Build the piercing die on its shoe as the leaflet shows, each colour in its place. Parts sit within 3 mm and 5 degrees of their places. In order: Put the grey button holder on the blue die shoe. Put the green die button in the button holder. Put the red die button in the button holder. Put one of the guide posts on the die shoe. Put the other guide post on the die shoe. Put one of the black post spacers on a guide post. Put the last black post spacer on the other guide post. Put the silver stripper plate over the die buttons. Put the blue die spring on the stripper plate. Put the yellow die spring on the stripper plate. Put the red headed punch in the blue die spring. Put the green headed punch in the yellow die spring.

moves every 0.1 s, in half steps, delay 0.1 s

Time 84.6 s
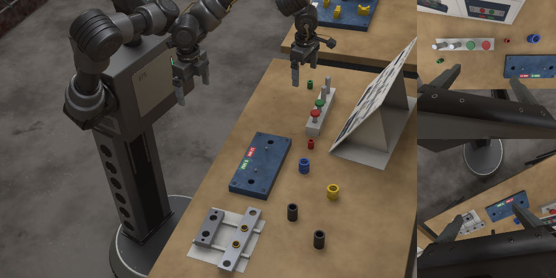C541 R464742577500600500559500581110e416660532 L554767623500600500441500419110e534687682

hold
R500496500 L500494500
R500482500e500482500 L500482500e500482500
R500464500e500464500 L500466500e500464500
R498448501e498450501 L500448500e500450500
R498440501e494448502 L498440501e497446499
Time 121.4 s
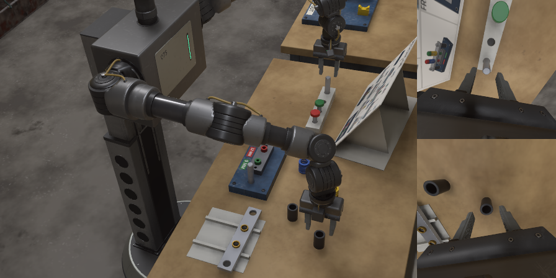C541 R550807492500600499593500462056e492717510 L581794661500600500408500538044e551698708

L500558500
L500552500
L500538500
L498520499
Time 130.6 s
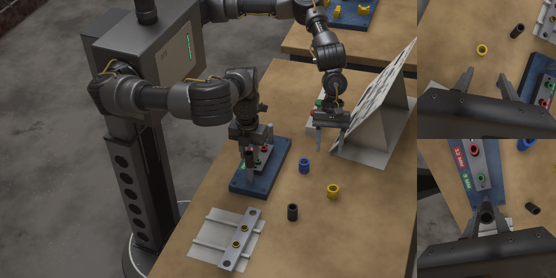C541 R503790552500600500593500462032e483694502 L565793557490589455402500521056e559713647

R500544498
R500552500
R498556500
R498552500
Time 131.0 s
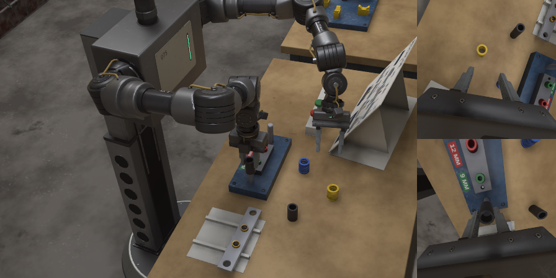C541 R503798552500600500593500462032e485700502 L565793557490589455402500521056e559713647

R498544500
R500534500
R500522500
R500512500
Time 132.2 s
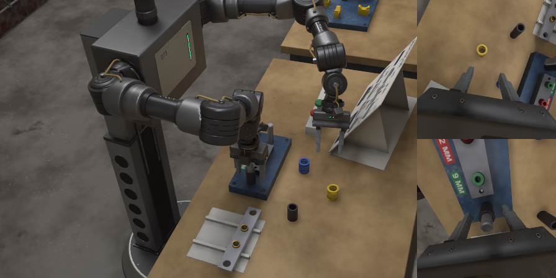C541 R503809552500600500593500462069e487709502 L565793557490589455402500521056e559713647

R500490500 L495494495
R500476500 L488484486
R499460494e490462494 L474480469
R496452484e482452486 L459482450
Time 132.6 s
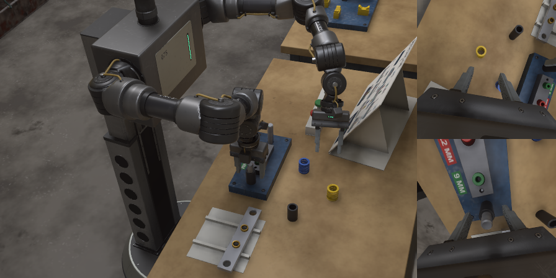C541 R503806552500600500593500462069e486708502 L564792555490589455402500521056e558713646

R492456459500502500500 L440490430498500500500
R486470425 L430498414
R479486394 L424508405
R475498379500502500500 L423516401
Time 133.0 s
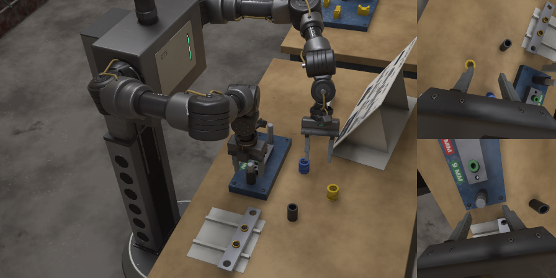C541 R501799543500600500592500462069e481701496 L553790542490588454402500521056e555713636

R474508375 L422526406e455518408
R474514377500504500500 L425534409
R475520379 L434542423
R475528379 L448552436
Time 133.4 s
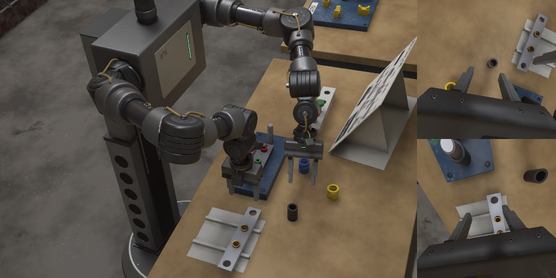C541 R497801520500600501592500460069e465701480 L539795524490588454402500521056e547716619

R478538390498502500500e432522455 L465552459
R482546408e452526470 L482546478
R487548439 L497530495
R495542470
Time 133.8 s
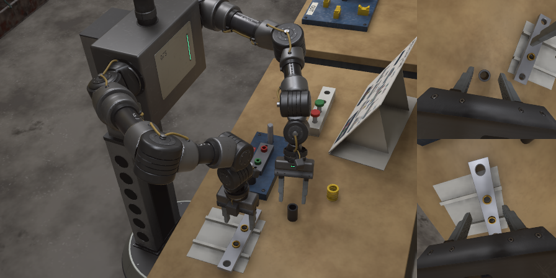C541 R493808500500600500591500459069e452706471 L533804517490588454402500521056e539724609

R498532492
hold
L498500500
R500500500
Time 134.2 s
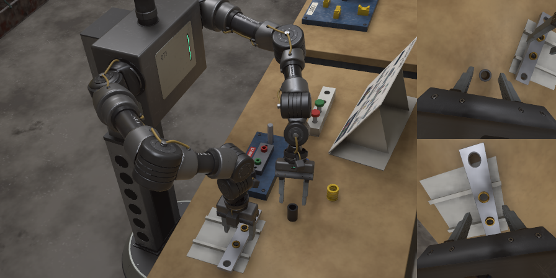C541 R492814497500600500591500459069e450710469 L533805517490588454402500521056e539725609

hold
L500504500
L500524500
L500548500
L498558500
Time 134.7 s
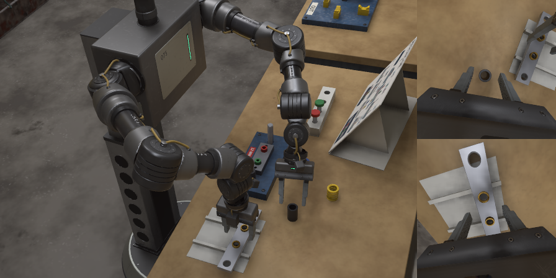C541 R492814497500600500591500459069e450710469 L533807517490588454402500521056e539726608

L500550500e489526490
L500530500e492512494
Le497504497
hold
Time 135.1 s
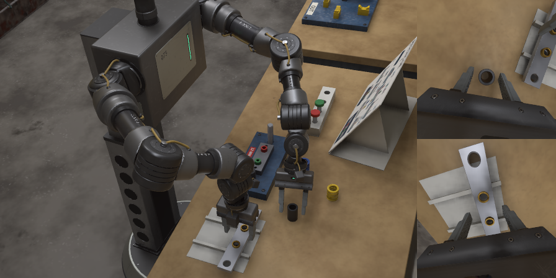C541 R492814497500600500591500459069e450710469 L533816517490588454402500521056e537732607

hold
hold
L500500500500500500471
hold
hold
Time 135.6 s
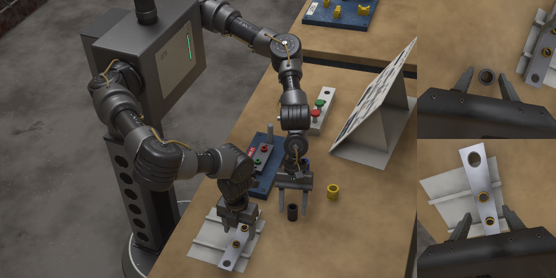C541 R492814497500600500591500459069e450710469 L533816517490588454402500521056e537732607

hold
hold
hold
L500490502
L499474502500502500494
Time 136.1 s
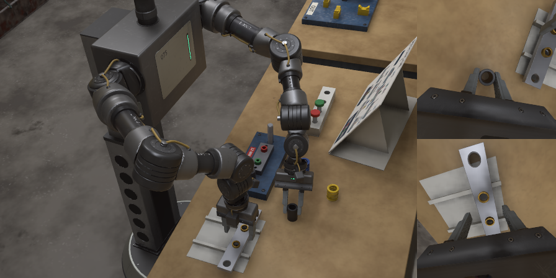C541 R492814497500600500591500459069e450710469 L533816517490588454402500521032e537732607

L499452513500504500500
L495432530500508500500
L493422555500510500500
L489420581500512500500
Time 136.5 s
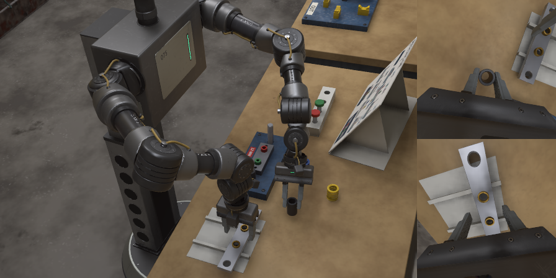C541 R492814497500600500591500459069e450710469 L532809519489588454403500524032e540727610

L487428600500514500500e561442590
L485436610500514502500e556444598
L485446617500514502500
L483452619500514502500
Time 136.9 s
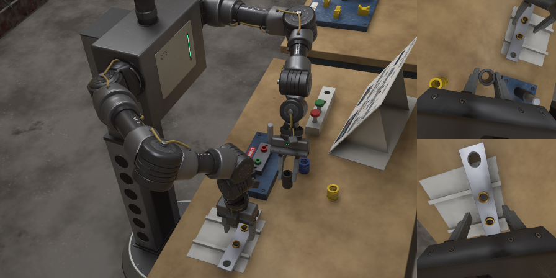C541 R493814497500600500591500459069e450710469 L530796536486588455405501531032e551716626

L482458622500516500500
L482462622500516500500
L483466625502514500500e524470607
L483470625502514501500e518472611
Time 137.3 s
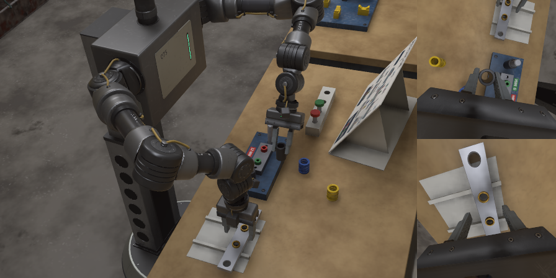C541 R492814497500600500591500459069e450710469 L527787558482588456408501540032e558710645

L483474625500514502500e510476611
L483482625500514502500
L483490619500514502500
L484502607500512502500
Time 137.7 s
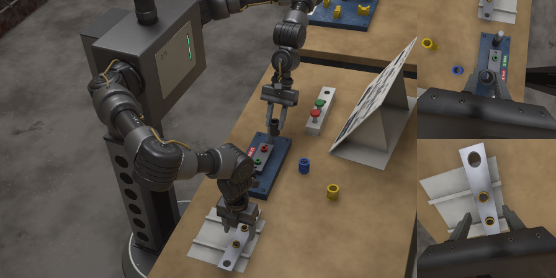C541 R492814497500600500591500459069e450710469 L524782581478588458412501548032e561706667

L488514577500510500500
L494528543502506500500
L497528513
hold
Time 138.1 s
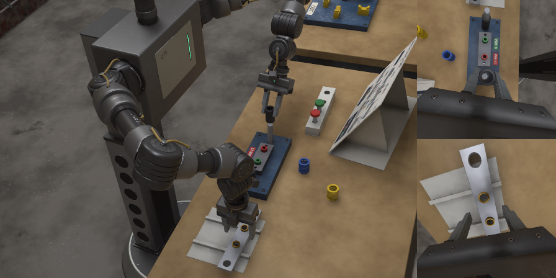C541 R492813498500600500591500459069e450710469 L521785597475588460415501553032e560708681

L500504498
hold
hold
hold
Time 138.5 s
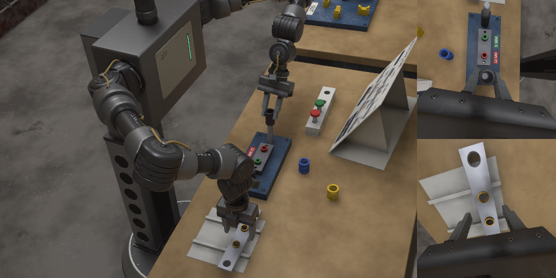C541 R492814497500600500591500459069e450710469 L521787597475588461415500553032e560710680

R500514500e497522497 L500504502
R502528500500502500500e497538495 L500510502499500502500
R500536500 L500516502
R502528500 L500516502
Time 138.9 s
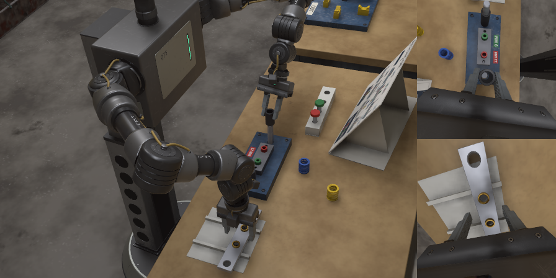C541 R492816498500600500591500459069e450713469 L521788597475588460415500553032e560711681

R500516502 L500518502
L500524502
R500500500 L498534500
L500542500e501528494
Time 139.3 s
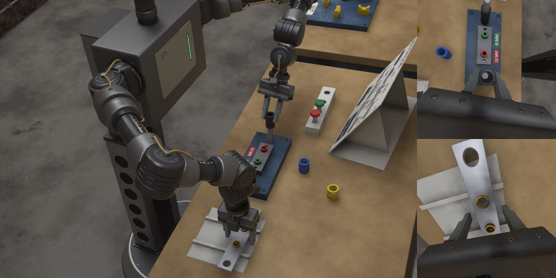C541 R493820498500600500591500458069e451717469 L522792598474588460415500553032e561714681

L500550500e504532491
L500556500e500538492
L498554500e499542494
L500546500e499534496
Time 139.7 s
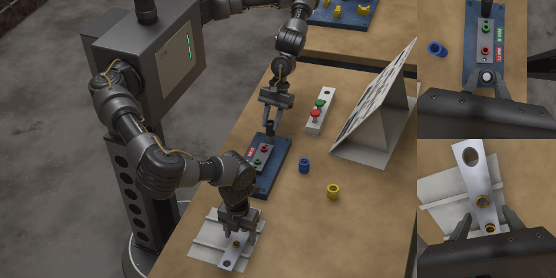C541 R493820497500600500591500458069e451717469 L522801597474588460416499554032e561720680

L500534502
L499526502
L500510500
hold
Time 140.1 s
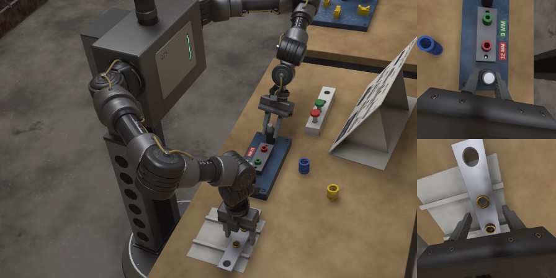C541 R493820497500600500591500458069e451717469 L522808597474588460415500553032e561726680

hold
hold
R500500500500500500460 L500502502500500500528
R500500500500500500460
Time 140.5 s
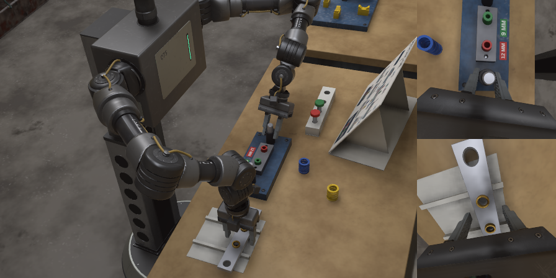C541 R493820497500600500591500458069e451717469 L521809597474588460415500553032e561726680

R500500500500500500460
R500500500500500500460
R500500500500500500460
R498500500500500500490
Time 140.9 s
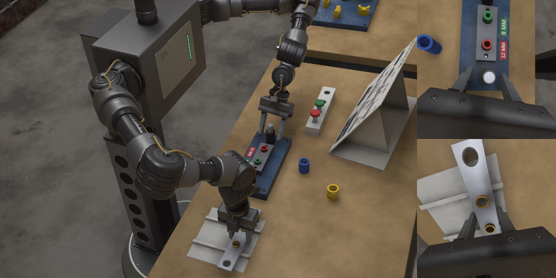C541 R493820497500600500591500458044e451717469 L522809598474588460415500553060e561727680

R498496500500500500490 L500496498
R499482502500500500490 L500482498
R501462504 L498464500
R505430513 L499448502503500497500
R507410529500498500500 L505440503507500494500
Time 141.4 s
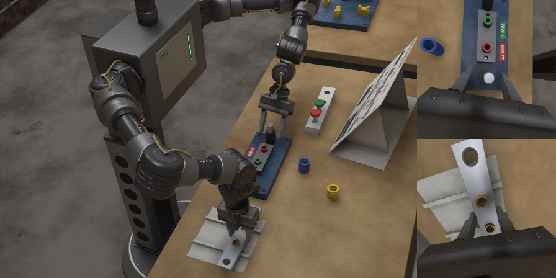C541 R493816498500600500591500458044e450715469 L522805597474588460415500553060e561724680

R514394556 L526432498514500490500
R519398578 L551428492520500487500
R528410598500498500500e555438542 L586436483527500483500e493404438
R529430610e568448553 L608456480531500482500e490416426
